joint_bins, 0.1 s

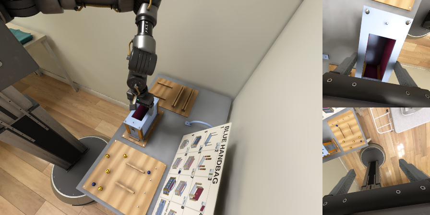R joints 136 27 -95 137 -68 39 -154, 336 -154 516, 0 0 -100, 0 -100 0, 110. L joints 81 54 -115 117 -63 -19 66, 391 359 137, 0 0 -100, -99 -12 0, 89. Torso joints 861. Camera 676 56 735, -29 50 -82, 85 53 2

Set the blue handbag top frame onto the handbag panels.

128 128 128 128 128 128 128 255 128 128 128 128 128 128 128 241 128
